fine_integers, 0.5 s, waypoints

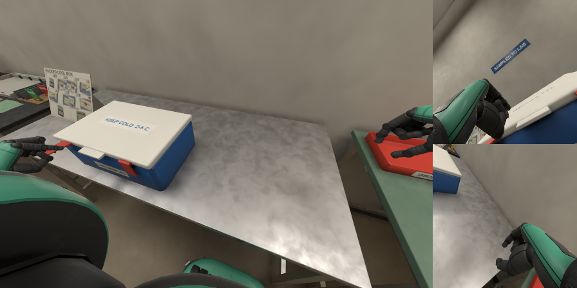R 480 -267 1091, 9 17 -98, 80 57 17, 14, tips 15 26 125, 15 68 126, 7 43 74, -10 40 66, -22 39 60. L 229 582 1048, 86 5 -52, -51 -3 -86, 0, tips 21 -44 80, 17 -48 125, 6 -44 74, -10 -40 66, -22 -38 60. Base. Head 20 40. Camera 115 29 1344, 66 26 -70, 34 -94 -3
48028,-26744,109093,14243,27756,3038,1441,1513,2595,12461,1534,6773,12569,669,4298,7368,-982,4013,6578,-2165,3944,5964,22893,58170,104804,-16336,15434,-8746,0,2108,-4405,8020,1712,-4816,12465,609,-4375,7433,-993,-4034,6582,-2206,-3832,6015,0,0,0,3508,6967

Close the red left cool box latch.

48039,-26742,109088,14245,27757,3031,1445,1518,2605,12461,1528,6745,12568,664,4299,7370,-986,4031,6516,-2147,3945,5977,23667,66700,104039,-17535,14233,-7760,0,2107,-4414,8006,1699,-4800,12479,629,-4367,7504,-991,-4035,6572,-2226,-3831,6044,14,0,-7,3510,6967
